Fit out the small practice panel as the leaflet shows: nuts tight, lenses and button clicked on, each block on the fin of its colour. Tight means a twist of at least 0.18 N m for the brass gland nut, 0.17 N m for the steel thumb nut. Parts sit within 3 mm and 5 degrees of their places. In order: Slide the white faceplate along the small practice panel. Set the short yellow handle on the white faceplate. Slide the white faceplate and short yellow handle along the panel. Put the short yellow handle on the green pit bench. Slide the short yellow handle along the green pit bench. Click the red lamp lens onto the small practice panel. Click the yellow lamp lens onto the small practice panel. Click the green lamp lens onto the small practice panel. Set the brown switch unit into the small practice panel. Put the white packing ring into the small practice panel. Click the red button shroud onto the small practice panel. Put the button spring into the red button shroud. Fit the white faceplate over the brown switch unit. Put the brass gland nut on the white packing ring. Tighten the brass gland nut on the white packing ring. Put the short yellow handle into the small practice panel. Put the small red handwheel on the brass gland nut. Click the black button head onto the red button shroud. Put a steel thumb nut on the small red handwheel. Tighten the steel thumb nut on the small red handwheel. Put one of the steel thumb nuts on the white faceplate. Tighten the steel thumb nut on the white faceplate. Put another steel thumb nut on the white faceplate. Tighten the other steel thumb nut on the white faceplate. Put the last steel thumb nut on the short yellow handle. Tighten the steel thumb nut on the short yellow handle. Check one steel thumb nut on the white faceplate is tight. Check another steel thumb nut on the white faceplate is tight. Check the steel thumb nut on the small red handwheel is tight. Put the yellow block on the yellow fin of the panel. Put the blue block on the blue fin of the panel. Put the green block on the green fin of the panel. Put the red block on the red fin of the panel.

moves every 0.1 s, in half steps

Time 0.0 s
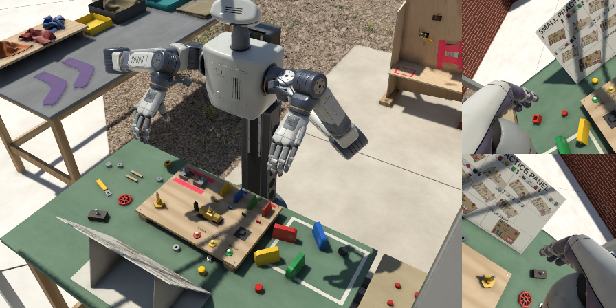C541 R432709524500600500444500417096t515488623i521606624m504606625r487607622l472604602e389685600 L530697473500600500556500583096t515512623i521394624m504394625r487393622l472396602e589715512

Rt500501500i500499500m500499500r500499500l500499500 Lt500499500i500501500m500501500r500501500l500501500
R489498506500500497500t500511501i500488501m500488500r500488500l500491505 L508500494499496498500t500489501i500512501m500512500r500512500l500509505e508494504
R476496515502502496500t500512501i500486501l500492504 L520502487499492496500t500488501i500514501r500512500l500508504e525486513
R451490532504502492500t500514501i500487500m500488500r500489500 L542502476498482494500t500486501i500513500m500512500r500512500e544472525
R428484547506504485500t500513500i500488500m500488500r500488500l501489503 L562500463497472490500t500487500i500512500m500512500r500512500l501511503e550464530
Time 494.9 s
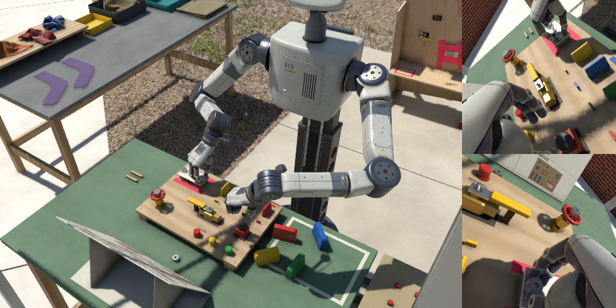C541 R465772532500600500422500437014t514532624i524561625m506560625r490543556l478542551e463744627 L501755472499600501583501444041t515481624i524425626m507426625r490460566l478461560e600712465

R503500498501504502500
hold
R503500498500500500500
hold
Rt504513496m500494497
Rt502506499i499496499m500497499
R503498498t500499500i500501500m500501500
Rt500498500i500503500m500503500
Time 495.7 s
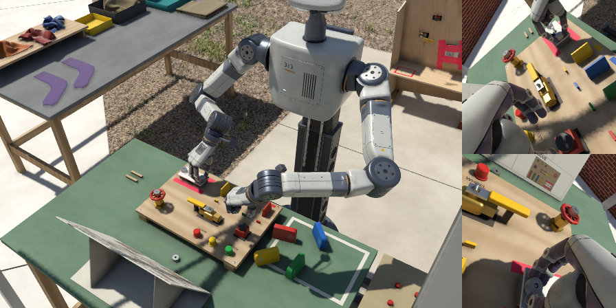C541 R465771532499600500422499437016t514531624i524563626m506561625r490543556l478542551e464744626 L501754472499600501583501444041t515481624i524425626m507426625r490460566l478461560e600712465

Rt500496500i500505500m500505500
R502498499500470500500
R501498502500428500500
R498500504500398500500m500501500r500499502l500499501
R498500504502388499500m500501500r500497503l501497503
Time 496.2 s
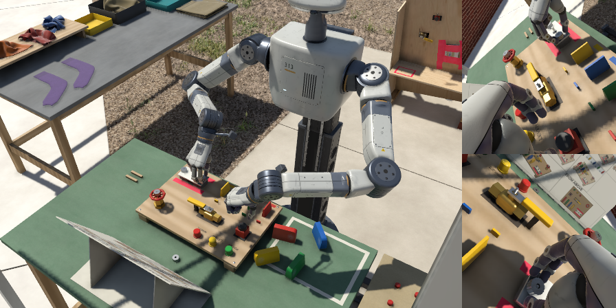C541 R466771532499600500461500408024t514527624i524567626m506566625r490542557l478541552e456734634 L501754472499600501583501444041t515481624i524425626m507426625r490460566l478461560e600712465

R496498501499390498500t501500500r500498506l501498505
R497498500499392498500e438400504
R497498500499398498500r500500503l500499503e442408484
R496498501499402498500r500500502l500500502
R494498499499404498500r500500502l500500502
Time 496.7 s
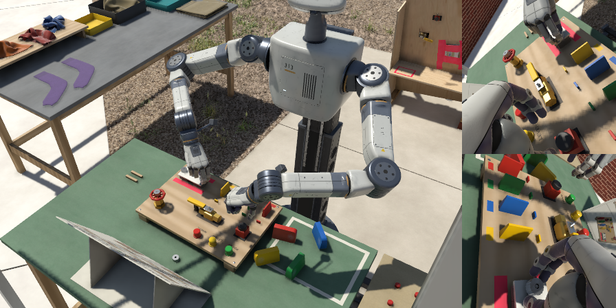C541 R465771533499600500546501411024t515527624i524567626m506566625r490540563l479539557e442713633 L501754472499600501583501444041t515481624i524425626m507426625r490460566l478461560e600712465

R497500500499400498500r500500502
R499500498499392498500r500500502l500500502
R500500497500388497500r500500502
R500498497502388499500t500499500e495520398
R500498497503388500500
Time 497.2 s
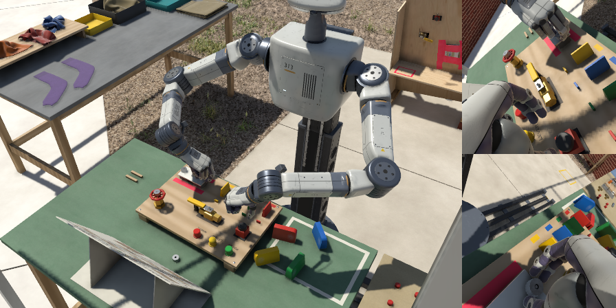C541 R465771532500600499599500483025t515527624i524567626m506566625r490540566l478539559e441718616 L501754472499600501583501444041t515481624i524425626m507426625r490460566l478461560e600712465

R499500498501386502500e497498394
R500502497501386502500
R499502498501396502500e502488410
R499502498503434500500
hold
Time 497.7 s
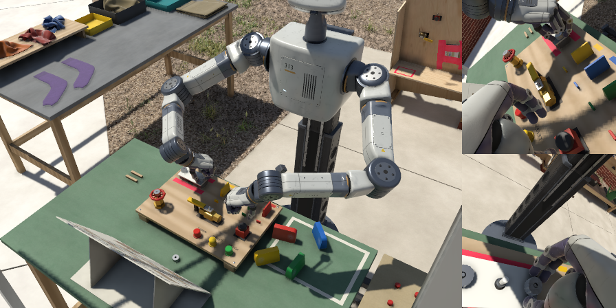C541 R465771531501600500582500557025t515526624i524567626m506566625r490540566l478539559e441717594 L501755472499600501583501444041t515481624i524425626m507426625r490460566l478461560e600712465

hold
hold
hold
Rt500505500i500494500m500495500
hold
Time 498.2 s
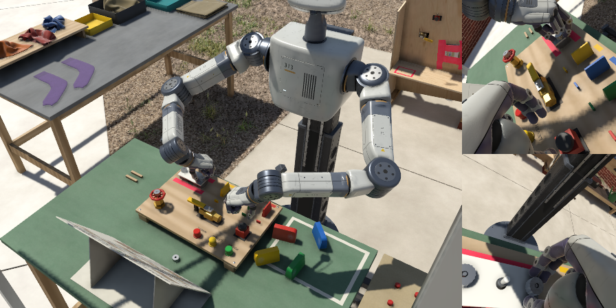C541 R465771531500600500582500557021t515529624i524564626m506564625r490540566l478539559e441717593 L501754472499600501583501444041t515481624i524425626m507426625r490460566l478461560e600712465

Rt500505500i500494500m500495500
Rt500504500i500498500m500495500
Rt500504499i499497499m500498499
Rt501510497i499494498m500496498r500500498l501501498
Rt502515495i499491497m500493496r500500497
Rt502515495l501501497
R500500500500510500500t502515495i498490497m500492497r500500497
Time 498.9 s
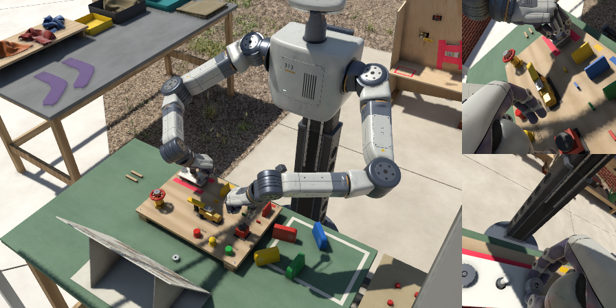C541 R465772531500600500582500557014t515532624i524561626m506561625r490540563l479540557e441717593 L501754472499600501583501444041t515481624i524425626m507426625r490460566l478461560e600712465

R500500500500546500500r500500497l500500498
R500502503500584500500r500500497l500500498
R500502503498608501500e490492593
R498502501498612501500t502516495r500501497l500501498
R498502501498612501500
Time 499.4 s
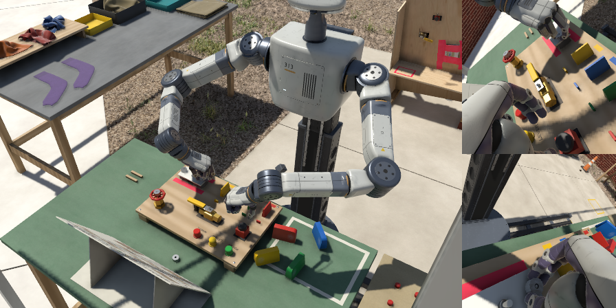C541 R465772532499600500600501494014t514531624i524560625m506561625r490541559l479540554e439716609 L501754472499600501583501444041t515481624i524425626m507426625r490460566l478461560e600712465

R498502501499614498500
R498502501497612500500i499492497r499501498l500501498
R498502501498612501500
R500502503498604501500
R501502502499598498500r500501499l500500499e513492553
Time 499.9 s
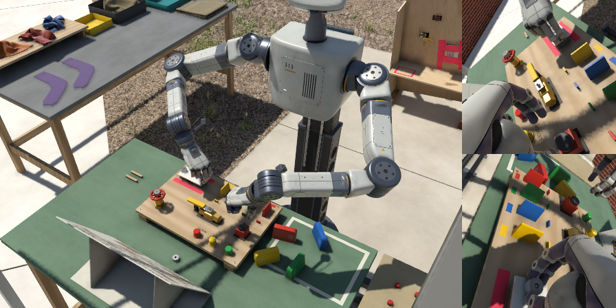C541 R465772532499600500554501416014t514532624i524560625m506561625r490542556l478542552e440710630 L501754472499600501583501444041t515481624i524425626m507426625r490460566l478461560e600712465

R501502502499594498500e527532542
R503502500500594500500e547576532
R503502500500600503500e558598516
R501502502500606503500
R501502502501612502500t505516495i498493498m499491496
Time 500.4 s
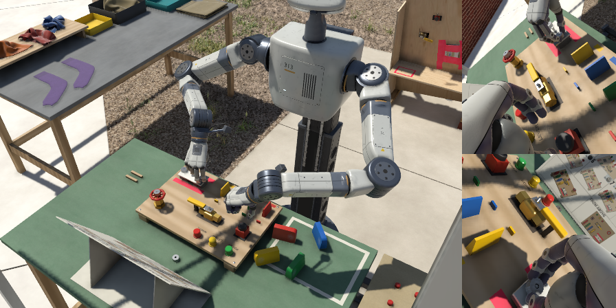C541 R465772532500600499474500404014t513532624i524560625m506562625r490543556l478542551e451726636 L501754472499600501583501444041t515481624i524425626m507426625r490460566l478461560e600712465

R503500500501614502500
R503500500501596502500
R503500500501556502500
hold
hold
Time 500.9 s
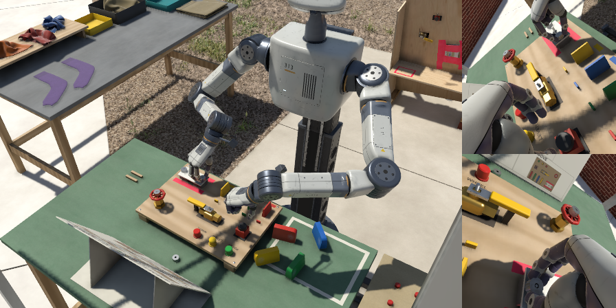C541 R465772532500600499422499437014t515532624i524561626m505561625r490543556l478542551e462743626 L501755472499600501583501444041t515481624i524425626m507426625r490460566l478461560e600712465

R501498502t503512496i499493498m500493497
Rt501505499i500497499m500497499
R500498500500500500500t500499500i500501500m500501500
R500498500500494500500t500497500i499503500m500503500
R500498500500458500500t500496500i499504500m500504500
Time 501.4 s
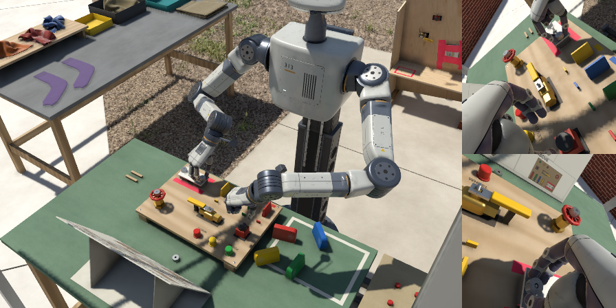C541 R466771532500600500425500434019t515530624i524563626m505564625r490543556l478542551e462743626 L501754472499600501583501444041t515481624i524425626m507426625r490460566l478461560e600712465

R500500503500418500500
R498500504500394500500i500503500r500500501l500500501
R498500504500388500500r500500503l500498504
R497500500499392498500r500499504l500499503e437394520
R499500498499398498500r500499502e441398495
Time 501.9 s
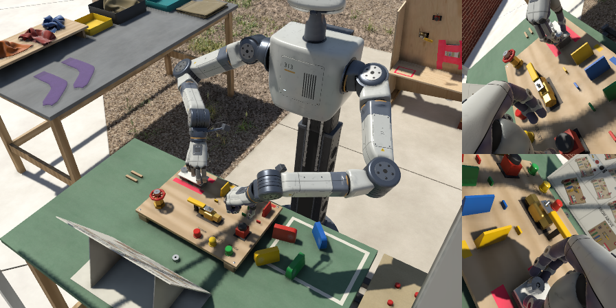C541 R465772533499600500503500400024t515528624i524567626m505566625r490542559l478540554e448721637 L501754472499600500583501444041t515481624i524425626m507426625r490460566l478461560e600712465

R496498498499404498500r500500502l501500502e447410477
R494498499500410497500m501501500r500500502e463444465
R494500499500408497500r500500503
R497500500500400497500l500500502
R499498498499390498500r500500502
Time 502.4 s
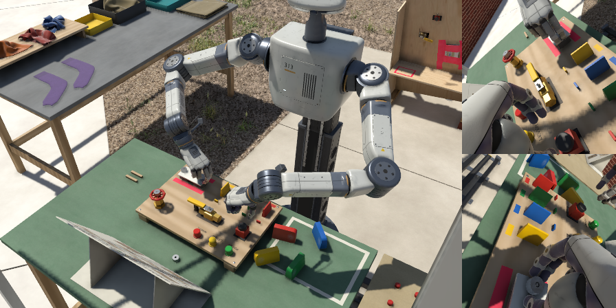C541 R464771533499600500575501434024t515527624i524567626m506567625r490542562l478540557e440711628 L501754472499600500583501444041t515481624i524425626m507426625r490460566l478461560e600712465

R500498497499388498500r500500502l500500502
R502500496502388499500t500499500r500500502
R502500499503388500500e499514396
R499498498503386500500r500499501l500499501
R499500498503388500500r500499501e504496399
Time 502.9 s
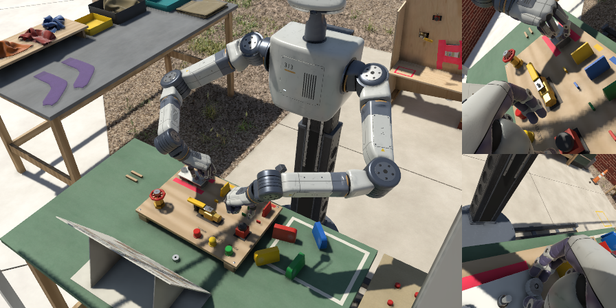C541 R464771532500600499597500524025t515527624i524567626m506567625r490541565l478540559e439716605 L501754472499600501583501444041t515481624i524425626m507426625r490460566l478461560e600712465

R499504498503402500500
R499502498501438502500r500499501l501500501
R498500501501476502500
R498500501501496502500
hold
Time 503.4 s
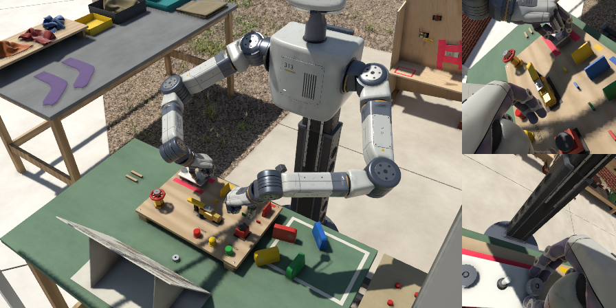C541 R464771532500600500582500557025t515527624i524567626m506567625r490540566l479539560e440716594 L501754472499600501583501444041t515481624i524425626m507426625r490460566l478461560e600712465

Rt500502500i500497500m500497500
Rt500504500i500494500m500495500
Rt500504500i500494500m500495500
Rt500504501i500494500m500499500
Rt500504500i500498499
